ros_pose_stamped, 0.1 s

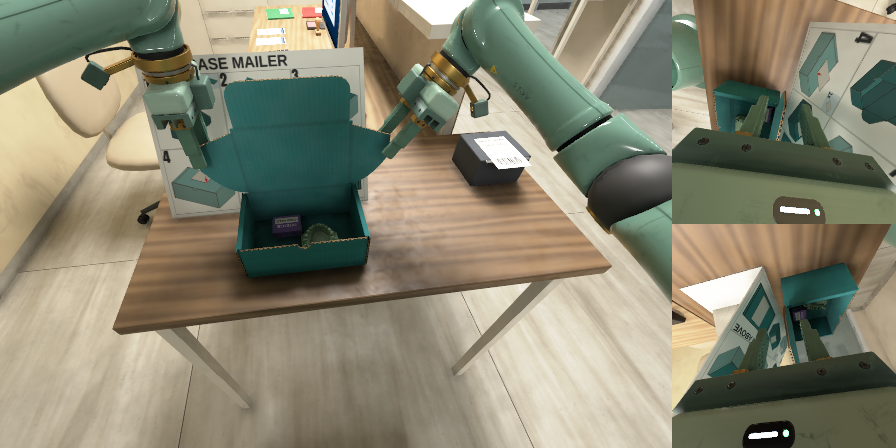R 637 -164 165, 0 57 -82, -100 0 0, 44. L 635 153 177, 0 0 -100, 100 0 0, 44. Base. Head -8 48. Camera 193 -11 461, 66 -9 -74, -14 -99 0
right_pose: {position: {x: 0.6374, y: -0.1638, z: 0.1653}, orientation: {x: -0.676, y: 0.673, z: 0.212, w: 0.212}}
right_gripper: {position: 0.0444}
left_pose: {position: {x: 0.6347, y: 0.1526, z: 0.1773}, orientation: {x: -0.707, y: -0.707, z: -0.001, w: 0.000}}
left_gripper: {position: 0.0441}
base: {forward: 0.0000, left: 0.0000, turn_left: 0.000}
head: {pan: -0.138, tilt: 0.838}

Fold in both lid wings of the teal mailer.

right_pose: {position: {x: 0.6372, y: -0.1637, z: 0.1655}, orientation: {x: -0.676, y: 0.673, z: 0.212, w: 0.212}}
right_gripper: {position: 0.0044}
left_pose: {position: {x: 0.6350, y: 0.1526, z: 0.1766}, orientation: {x: -0.707, y: -0.707, z: 0.000, w: 0.001}}
left_gripper: {position: 0.0041}
head: {pan: -0.135, tilt: 0.838}
